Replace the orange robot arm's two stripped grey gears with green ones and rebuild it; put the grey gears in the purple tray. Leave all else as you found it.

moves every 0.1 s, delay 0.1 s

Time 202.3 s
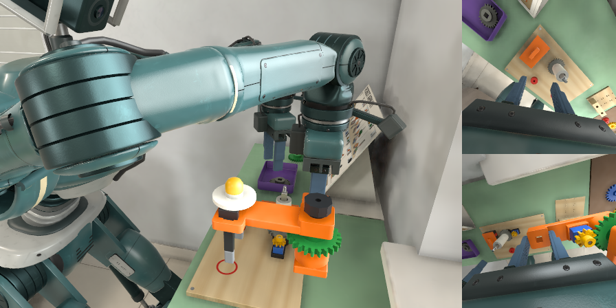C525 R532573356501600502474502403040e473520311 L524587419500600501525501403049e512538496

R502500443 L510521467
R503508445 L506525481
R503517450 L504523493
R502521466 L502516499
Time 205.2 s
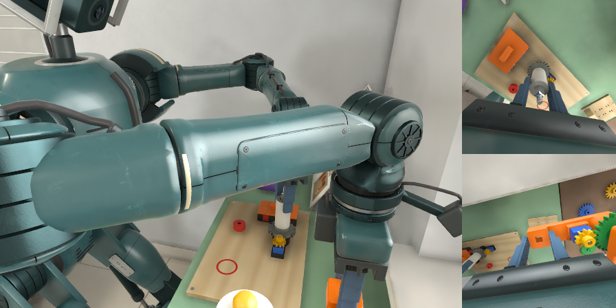C525 R534583324500600500474500403040e464528296 L529607407500600500525500403033e518547482

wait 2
L500487500
L501472500
L500459499e498477500
L499454499
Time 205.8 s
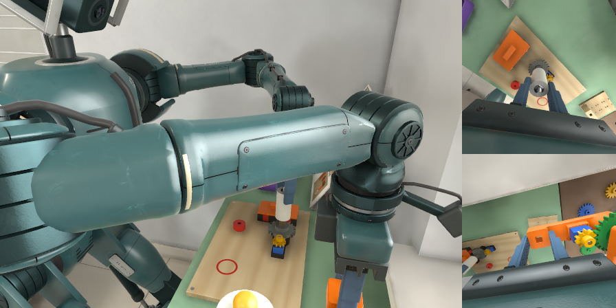C525 R534583324500600500474500403040e464528296 L529599407500600500526500403033e518545482

L499452499
L500455498
L497466491500496500500
L492482483500491500500
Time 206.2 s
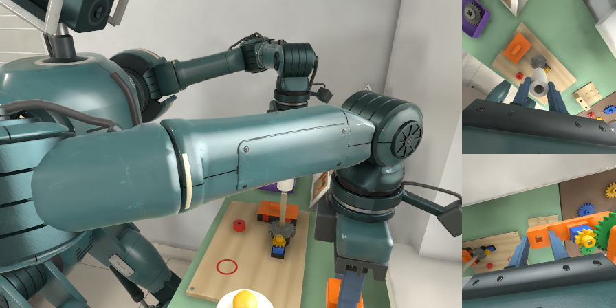C525 R534583324500600500474500403040e464528296 L529581407500600500526500403033e517535481

L486499471500484500500
L481512462500478500500
L479524458500476500500e504501461
L480533459500477500500
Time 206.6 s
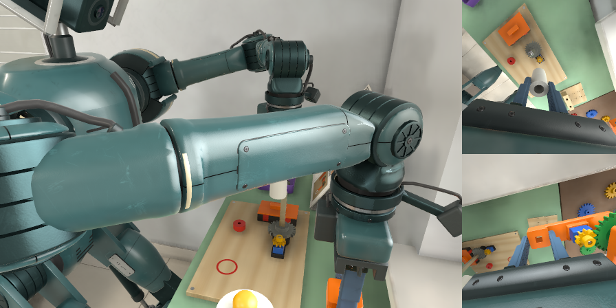C525 R534583324500600500474500403040e464528296 L522581393500600501550500414033e518532470

L485542467499482500500
L489550476499487500500
L494554487499493500500
L497551495e502522492
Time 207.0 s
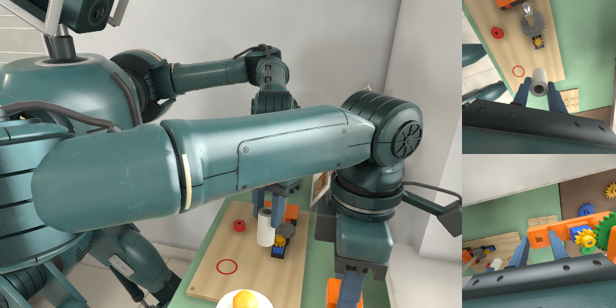C525 R534583324500600500474500403040e464528296 L516597381500600501569501427033e520538456

L499542499e501517496
Re500497501 L501531500500500499500e501515498
L501519501
L500512501500500500514
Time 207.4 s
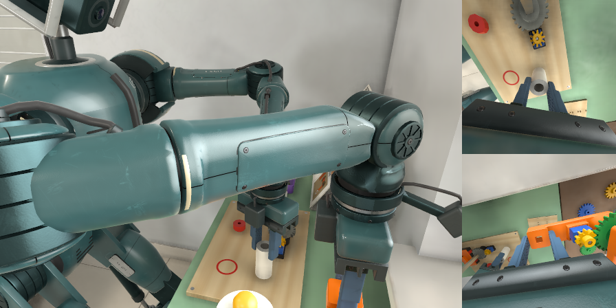C525 R534583324501600500474500403040e464529296 L516616379500600501570500429032e520547453

L500506500500500500512
hold
hold
L500499501
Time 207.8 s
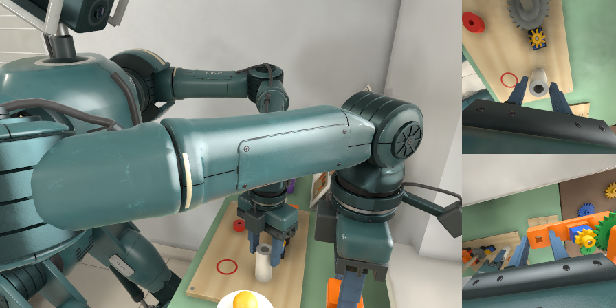C525 R534583324500600500474500403040e464528296 L516618379500600501570500429044e521549453

hold
hold
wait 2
L500488500
L500475500
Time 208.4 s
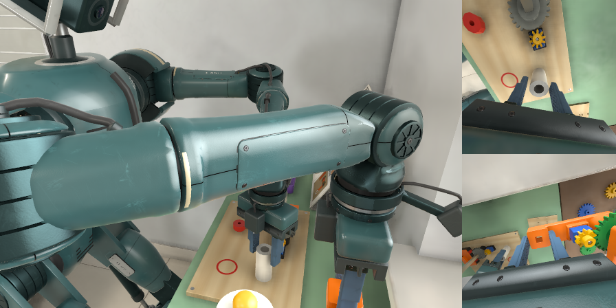C525 R534583324500600500474500403040e464528296 L516618380500600501570500429044e521548453

L500462503498498501500
L501457509497496503504
L506458517493491507500
L511465525488486510500e498494550
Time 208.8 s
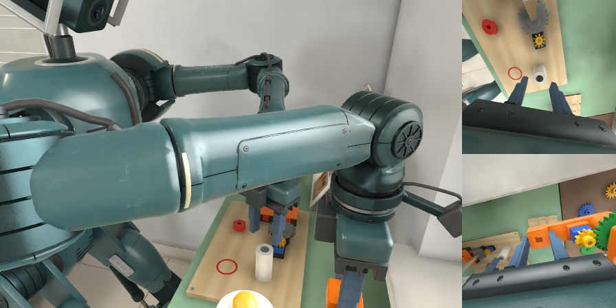C525 R534583324500600500474500403040e464528296 L516604381499600498572500431044e521542457

L516478532483482512497e494506564
L518491535480479513500e487516572
L518506535480479512500
L517517532481481510500
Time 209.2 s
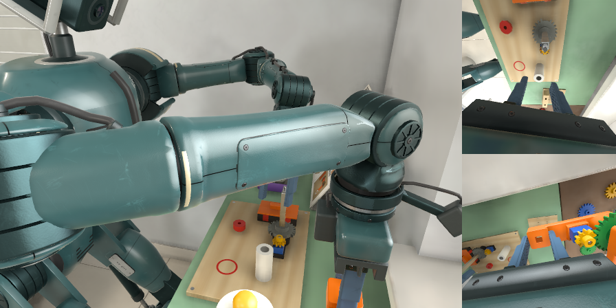C525 R534583324500600500474500403040e464528296 L522593394486595473587499451045e518544483

L512527525485486506500
L508532518490491503500
L504529509495495502500
L501523503
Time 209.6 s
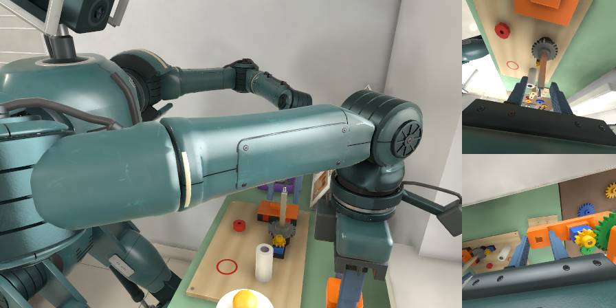C525 R534583324500600500474500403040e464528296 L528602404485586451596500471045e509555503

L500514501
L500507500
L500503499
hold
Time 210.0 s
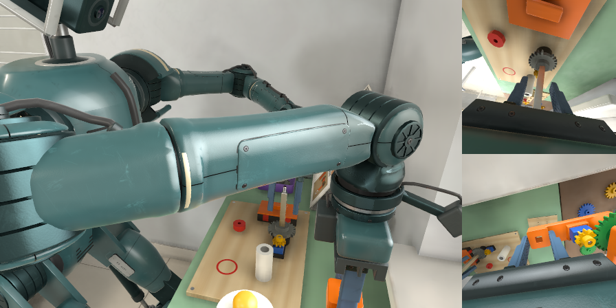C525 R534583324500600500474500403040e464528296 L528610406485584448596500474045e508558504

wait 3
L500500500
hold
hold
L500511501
L500521501499500500500
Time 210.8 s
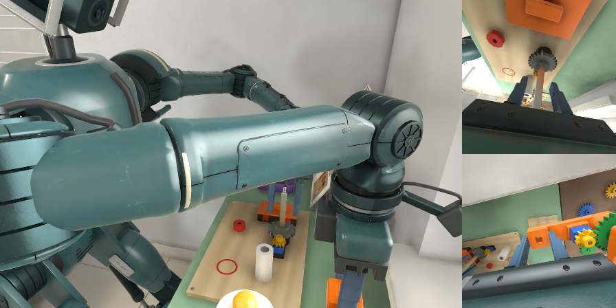C525 R534583324500600500474500403040e464528296 L528611406485584448596500473045e508558504

L501523501
L501519501
L500511500
hold
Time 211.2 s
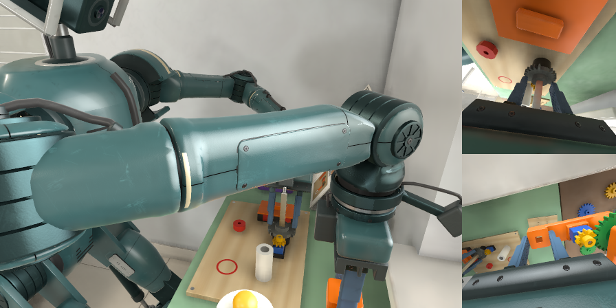C525 R534583324500600500474500403040e464528296 L529619406485584447596500473045e508562504

hold
L500500500500500500477
hold
hold
hold
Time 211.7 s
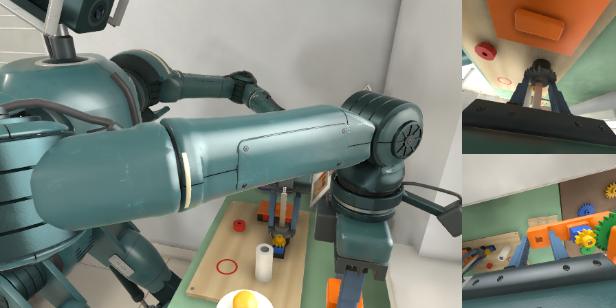C525 R534583324500600500474500403040e464528296 L529620406485584447596500473035e508563503

hold
hold
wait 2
L499490500
L499479500e501488501
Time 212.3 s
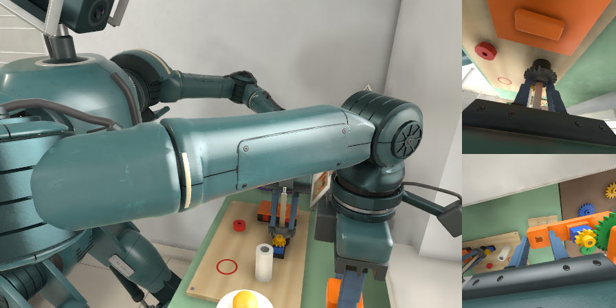C525 R534583324500600500474500403040e464528296 L528620406485584447596500473030e508563503

L499469501
L499463502
L498459501
L498458500
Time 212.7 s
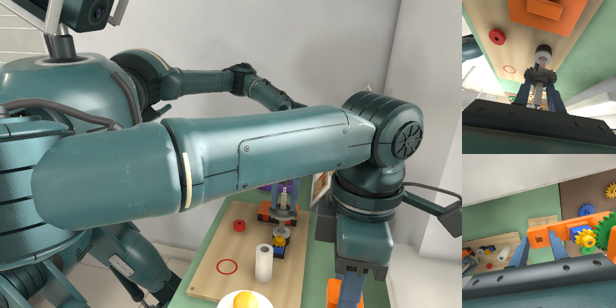C525 R534583324500600500474500403040e464528296 L528606406485584447596500474030e508557505

L498457500
L498456501500501500500
L499462509500505500500
Re501500501 L502471520500510500500e496488506
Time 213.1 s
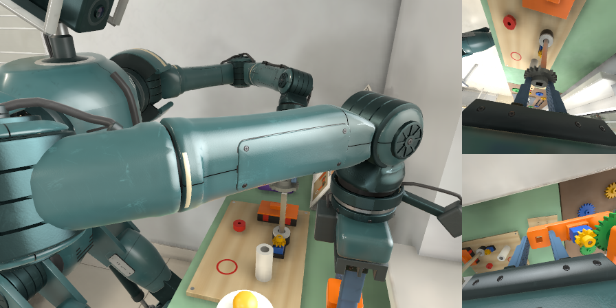C525 R533583324500600500474500403040e464528296 L528588406485584447596500472030e508551505

L503486535500519500500
L503498547500526500500
L503508555500529500500
L503515560501530500500
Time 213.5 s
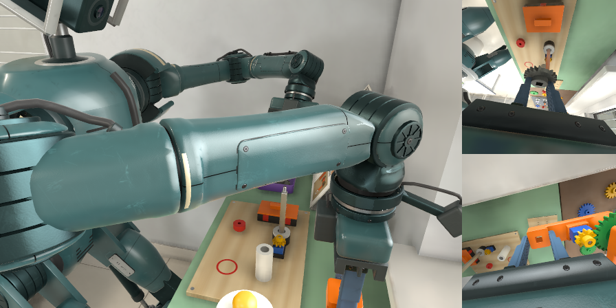C525 R534583324500600500474500403040e464528296 L529583423470584454584499445030e505549509

L504519560501530500500
L505521560501530500500
L506521559501530500500e495504505
L506520558501530500500e496501504
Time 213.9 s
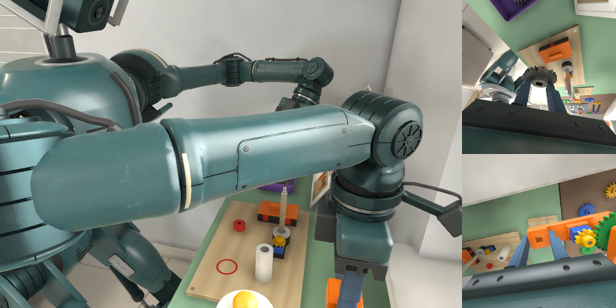C525 R534583324500600500474500403040e464528296 L531591448454584471552499415030e501552514

L506520557501530500500
L506522557501530500500
L505526559501530500500e497498504
L505529558501528499500e494498506
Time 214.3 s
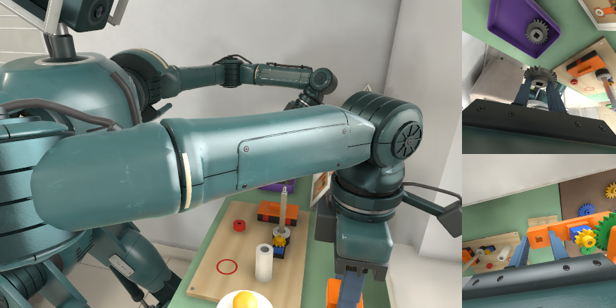C525 R534583324500600500474500403040e464528296 L533599472446584493511499401030e499554515

L506531551501525499500e496503504
L505532541501521500500
L504529526501514499500
L502523513501507499500
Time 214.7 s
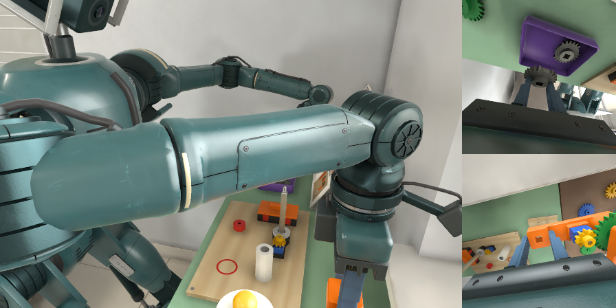C525 R534583324500600500474500403040e464528296 L535612492446584512478499403030e498554517

L500514505
L500507501500501500500
L500503501
hold
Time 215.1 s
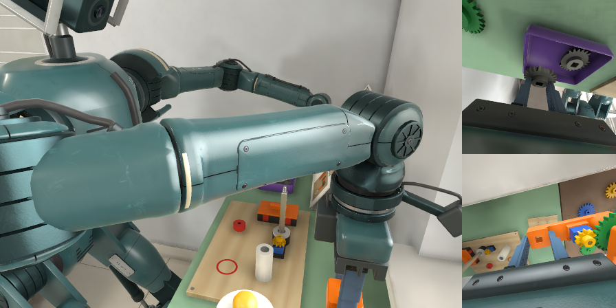C525 R534583324500600500474500403040e464528296 L536617494448584514474500404030e497556517

hold
hold
L500512501
L500523501
L500526500
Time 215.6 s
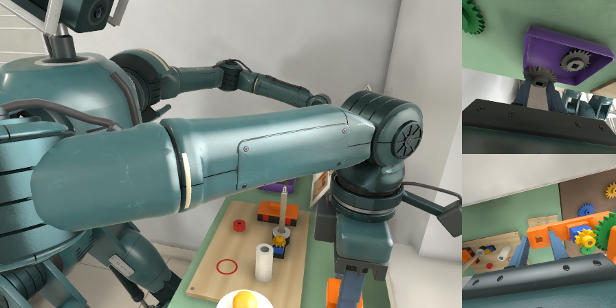C525 R533583324500600500474500403040e464528296 L536619494448584514474500404030e498557517

L501522500
L501517500
L500512500500500499515
L499506500500500499510
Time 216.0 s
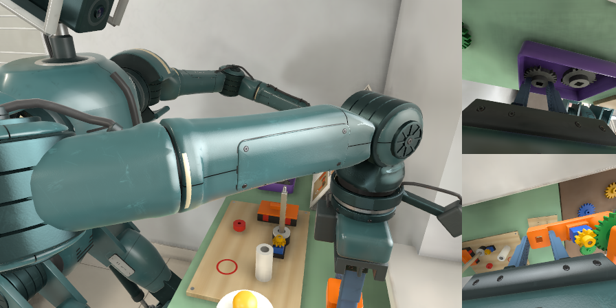C525 R534583324500600500474500403040e464528296 L536629494447584514474500404030e499560515

hold
hold
hold
hold
L500490500
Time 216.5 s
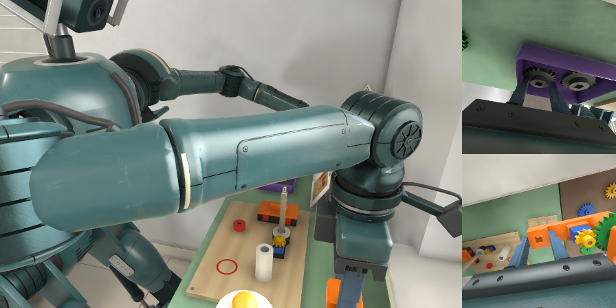C525 R533583324501600500474500403040e464528296 L536629494448584514474500404040e499561515

L501478501500502500504
L506472508500508500500
L512475518500516500500
L520482530500526500500e503488498
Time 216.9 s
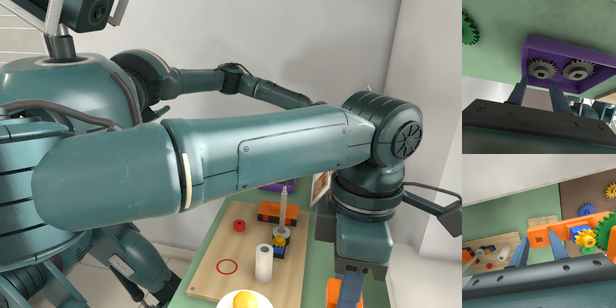C525 R533583324500600500474500403040e464528296 L537622495449584517469500405044e498558516

L526488538500533500500
L529492541500537500500
L530496541500538500500
L529501540501538500500
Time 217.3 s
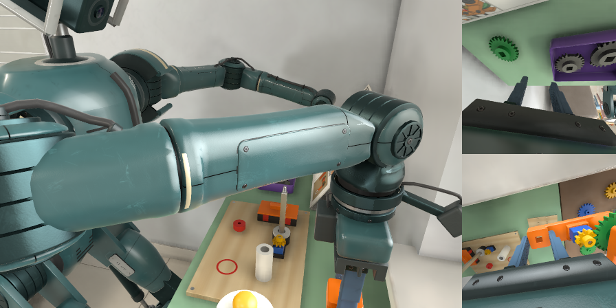C525 R534583324500600500474500403040e464528296 L547616510461585537431499428044e499555515

L527506536501535499500
L520511526500525499500
L512514514500514499500
L506512506500507500500
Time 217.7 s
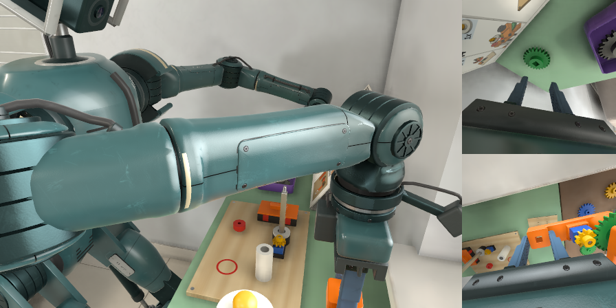C525 R534583324500600500474500403040e464528296 L558618524483584551405500468044e497554517

L503507502500504500500
L501503500
hold
hold
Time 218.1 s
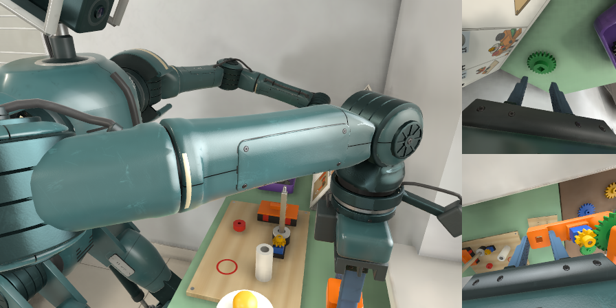C525 R534583324500600500474500403040e464528296 L560622526486584552403500475044e497555517

hold
L500510499501500499500
L501520498
L501523499e505504494
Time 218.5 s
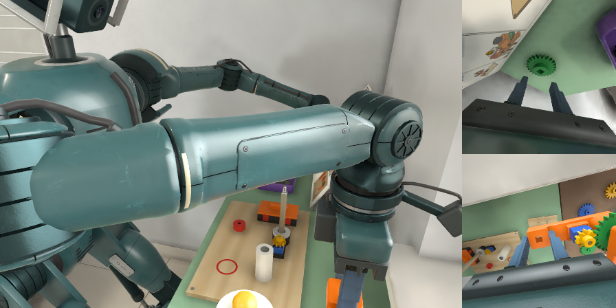C525 R533583324500600500474500403040e464528296 L559625526487584553403501475044e498556517

L501518499
L500510499
hold
hold
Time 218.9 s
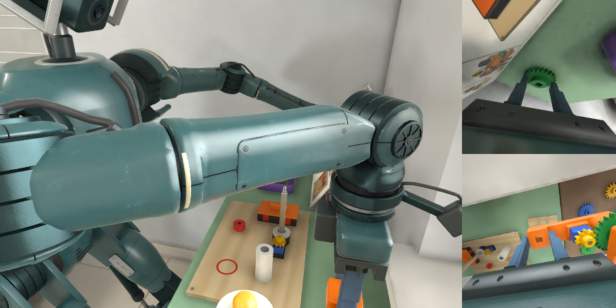C525 R533583324501600500474500403040e464528296 L560630525487584553403501475044e499558515

L500501501500500500477
hold
hold
hold
hold
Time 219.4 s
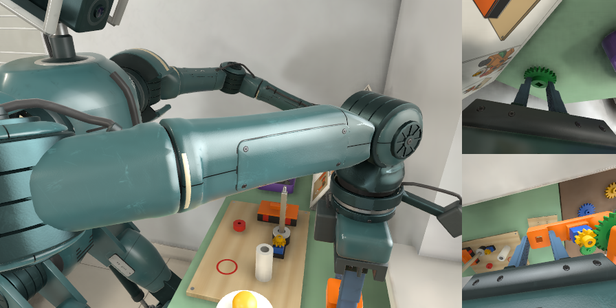C525 R533583324500600500474500403040e464528296 L560630525487584553403501475030e499558515

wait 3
L499488499
L497473495500498500500
L494462482500492500500
L489460468500487500500
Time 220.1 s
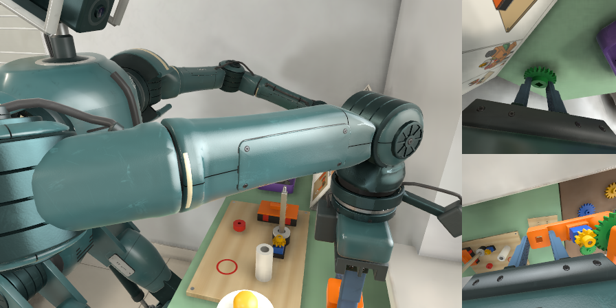C525 R534583324500600500474500403040e464528296 L559625525487584553403501474030e498556516

L485464456500483500500
L483470449500480501500
L483477446500479501500e515492484
Re500498501 L484481445500478501500e516484481
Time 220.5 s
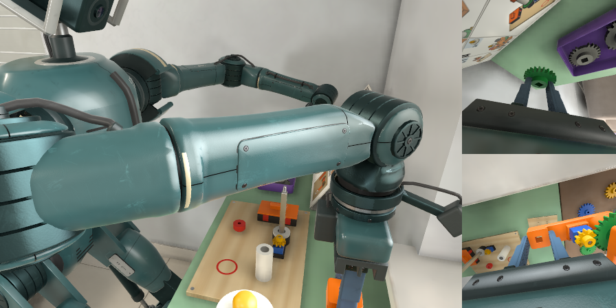C525 R533583324500600500474500403040e464528296 L554610507475584548412501452030e501552514

Re500500501 L484482443499478501500e516477479
L485482442499478500500e515474477
L484482442500478500500e514472475
L484482443500477501500e512475475
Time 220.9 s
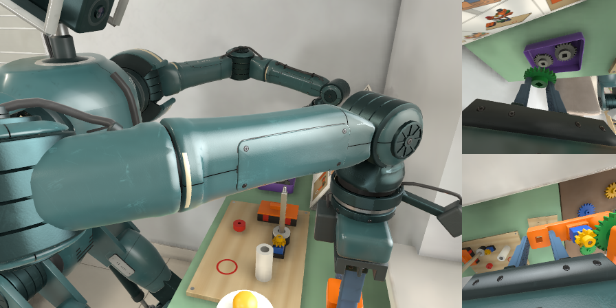C525 R534583324500600500474500403040e464528296 L547602484462584538431501427030e507544505

L485481444499477500500e510482478
L486479443499477500500e508489481
L484480444499478500500e508492482
L483481443500478501500e506492483
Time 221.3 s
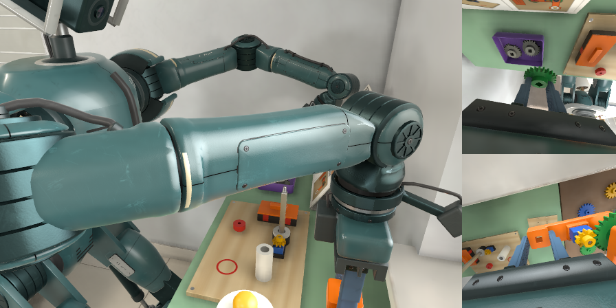C525 R534583324500600500474500403040e464528296 L541595463453584525455501411030e511536496

L483482442500478500500e505491483
L484483442499478500500e505492483
L486484440499477500500e505493481
L488486439499477500500
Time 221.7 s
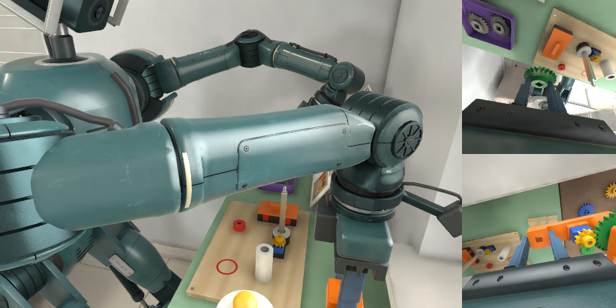C525 R534583324500600500474500403040e464528296 L534586436447584507489501401030e514532489

L489493441499478500500
L489501447499481501500
L492511464499487501500
L496517482499493500500
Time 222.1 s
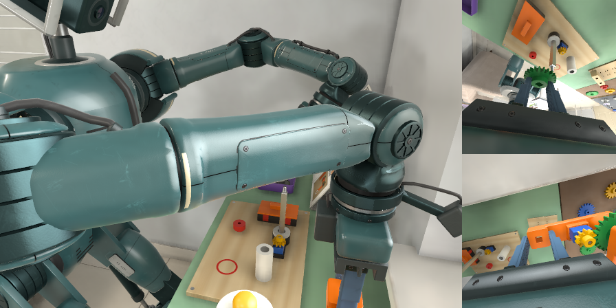C525 R534583324500600500474500403040e464528296 L529583412447584490520501402030e516531480

L498514493
L499508496500498500500
L499503498
L500502500
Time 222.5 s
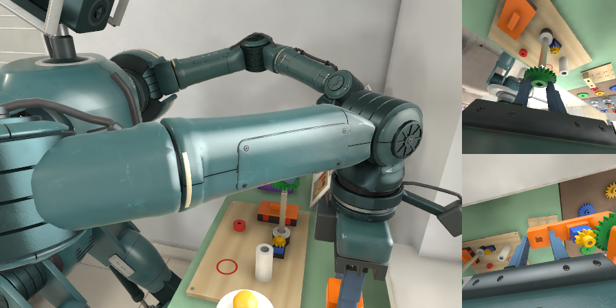C525 R534583324500600500474500403040e464528296 L527588407448584486526500403030e517534478

hold
L500500500
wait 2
L500501500
L500503501499501500500
